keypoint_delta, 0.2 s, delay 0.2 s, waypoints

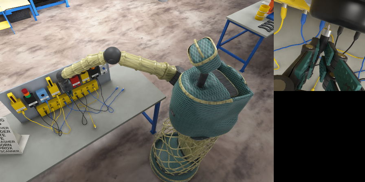R -574 1233 1002, -2 100 3, 81 0 59, 13. Base. Camera 1433, 1 76 65, 100 -1 0

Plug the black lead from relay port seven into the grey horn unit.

R486501515511501508490501493 B500500500
